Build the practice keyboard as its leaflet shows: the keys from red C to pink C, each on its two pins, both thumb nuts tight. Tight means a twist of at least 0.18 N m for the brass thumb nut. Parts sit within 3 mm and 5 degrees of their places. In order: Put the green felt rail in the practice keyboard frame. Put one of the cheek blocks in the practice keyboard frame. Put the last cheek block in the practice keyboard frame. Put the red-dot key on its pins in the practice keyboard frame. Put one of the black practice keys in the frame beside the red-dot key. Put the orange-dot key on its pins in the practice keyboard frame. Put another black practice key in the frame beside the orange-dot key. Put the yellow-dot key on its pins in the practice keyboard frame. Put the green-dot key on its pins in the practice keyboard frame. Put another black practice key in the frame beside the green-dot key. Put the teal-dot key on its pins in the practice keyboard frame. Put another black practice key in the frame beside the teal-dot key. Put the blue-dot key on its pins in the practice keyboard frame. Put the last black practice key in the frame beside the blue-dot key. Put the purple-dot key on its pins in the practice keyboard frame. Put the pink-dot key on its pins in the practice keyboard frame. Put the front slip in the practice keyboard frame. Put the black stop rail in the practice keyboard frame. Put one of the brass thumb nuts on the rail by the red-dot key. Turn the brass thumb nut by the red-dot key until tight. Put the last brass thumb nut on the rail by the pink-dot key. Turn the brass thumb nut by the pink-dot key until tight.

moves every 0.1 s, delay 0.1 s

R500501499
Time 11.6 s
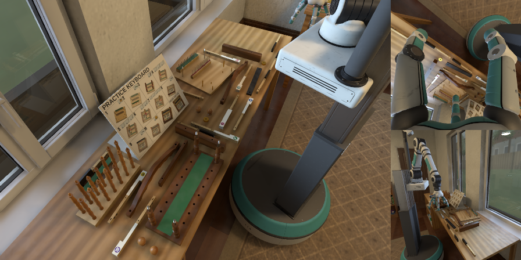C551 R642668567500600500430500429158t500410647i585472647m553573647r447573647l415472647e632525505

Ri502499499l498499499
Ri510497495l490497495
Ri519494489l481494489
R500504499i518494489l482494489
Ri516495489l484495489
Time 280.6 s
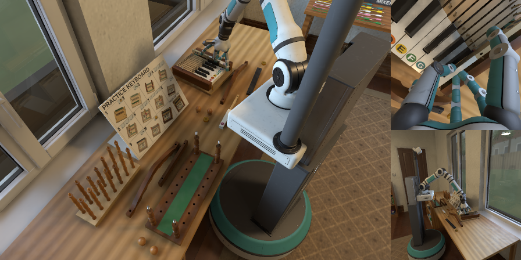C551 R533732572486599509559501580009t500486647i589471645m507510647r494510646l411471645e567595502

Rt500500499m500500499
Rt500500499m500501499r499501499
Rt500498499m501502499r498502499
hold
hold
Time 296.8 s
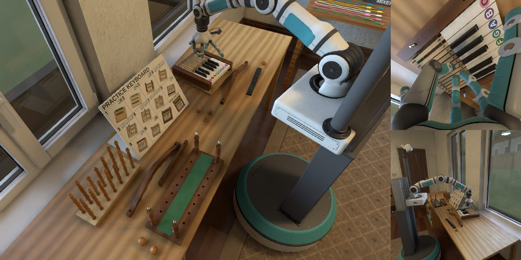C551 R511723571503600498441501419016t500484646i611464630m509513647r491513646l388463630e573616506

Rl499500499
B501500500
B507502500
Rl498499498 B517504500
B524505500
B525505500
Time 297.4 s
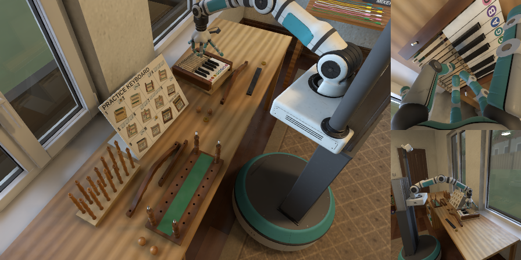C551 R507722574503600498441500419016t500484646i613463629m509513647r491513646l389464630e567616510

Rl499500499 B517504500
hold
hold
hold
hold
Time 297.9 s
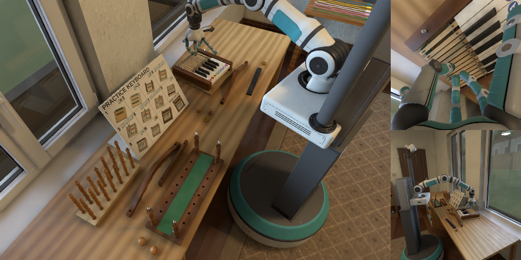C551 R502722577503600498441501419016t500484646i613463629m509513647r491513646l389464631e564616512

Rl498499498
hold
hold
Rl499500499
hold
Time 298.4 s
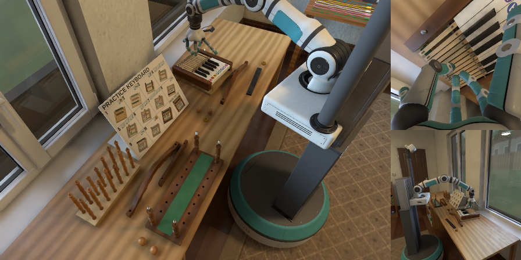C551 R502723577503600498441501419016t500484646i613463629m509513647r491513646l387463629e564616512

hold
R502491499
R502479496
R503469486500498500500
R504465474500495500500l498499498
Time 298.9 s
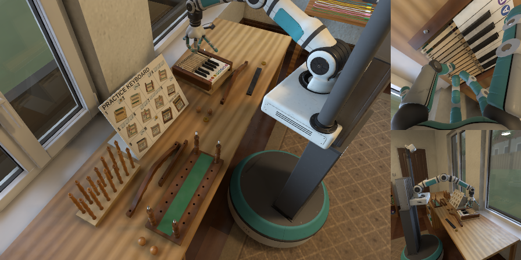C551 R502715574503600498442501419016t500484646i613463629m509513647r491513646l389464631e565609509

R506471457500492500500
R507481444500490500500
R507492436500487500500
R507499435499485500500
R508502434499484500500
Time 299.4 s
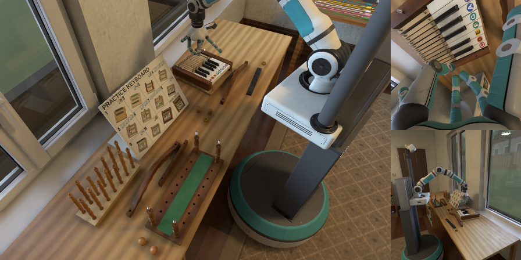C551 R505706545503600500460501408016t500484646i613463629m509513647r491513646l387463629e569587493

R508501435499482500500
R508500434499481500500
R506501434499480500500
R503501433500479500500
R499501433500478501500
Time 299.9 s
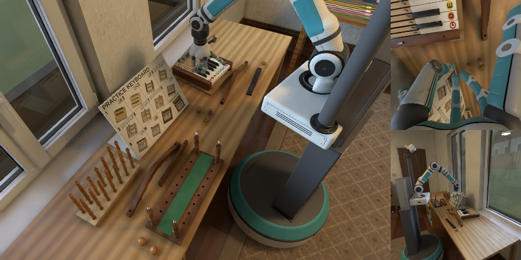C551 R508706509503600501495501400016t500484646i613463629m509513647r491513646l387463629e573575475

R496501434499478501500
R494501435498478500500
R492501435499478500500
R490501435499478501500
R487502436499478501500
